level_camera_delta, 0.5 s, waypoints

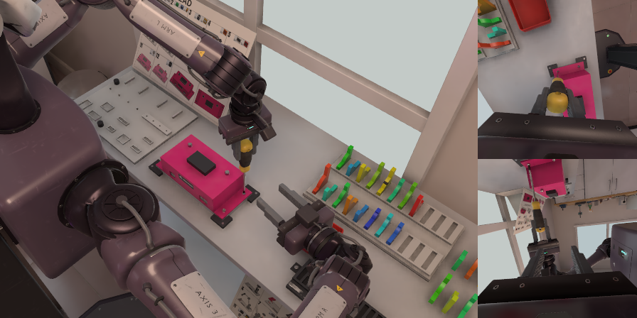R 69 801 553, -62 6 78, -78 -4 -62, 50. L 13 850 718, 0 100 1, -89 0 -46, 31. Base. Camera 1038, 0 77 63, 100 0 0

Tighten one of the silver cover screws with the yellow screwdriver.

R500500500 L501501499499569500469 B500500500
